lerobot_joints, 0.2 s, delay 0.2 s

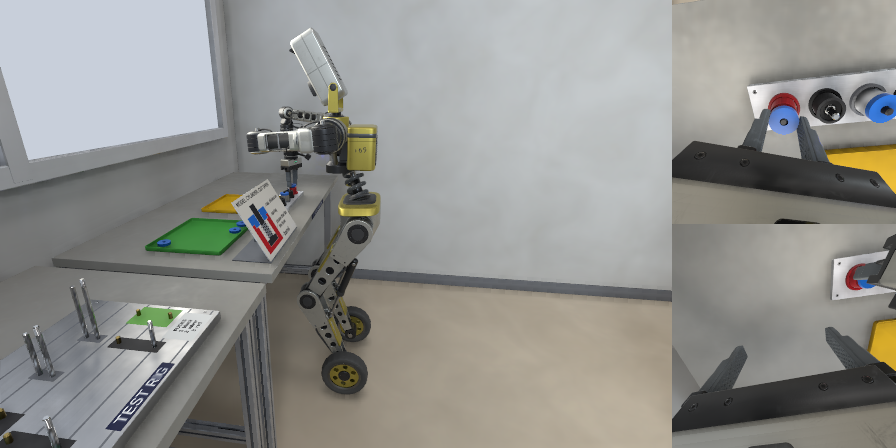R joints 101 83 -89 122 -82 100 -145, 336 -348 172, 0 0 -100, -9 100 0, 110. L joints 84 -18 -94 85 -96 87 -96, 275 -175 63, 0 0 -100, 34 94 0, 38. Torso joints 385. Base. Camera -151 1414 449, 12 -93 -34, -99 -13 0
{"right_j1.pos": 101.3, "right_j2.pos": 82.7, "right_j3.pos": -89.1, "right_j4.pos": 122.0, "right_j5.pos": -82.1, "right_j6.pos": 99.6, "right_j7.pos": -145.0, "right_grip.pos": 100, "left_j1.pos": 84.1, "left_j2.pos": -18.5, "left_j3.pos": -94.5, "left_j4.pos": 85.1, "left_j5.pos": -95.5, "left_j6.pos": 86.9, "left_j7.pos": -96.1, "left_grip.pos": 35, "t1.pos": 385.5, "forward.pos": 0.0, "left.pos": 0.0, "turn_left.pos": 0.0}

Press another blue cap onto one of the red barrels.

{"right_j1.pos": 101.3, "right_j2.pos": 82.7, "right_j3.pos": -89.1, "right_j4.pos": 122.0, "right_j5.pos": -82.1, "right_j6.pos": 99.6, "right_j7.pos": -145.0, "right_grip.pos": 100, "left_j1.pos": 83.7, "left_j2.pos": -18.5, "left_j3.pos": -95.0, "left_j4.pos": 85.0, "left_j5.pos": -95.9, "left_j6.pos": 86.4, "left_j7.pos": -96.1, "left_grip.pos": 0, "t1.pos": 385.5, "forward.pos": 0.0, "left.pos": 0.0, "turn_left.pos": 0.0}
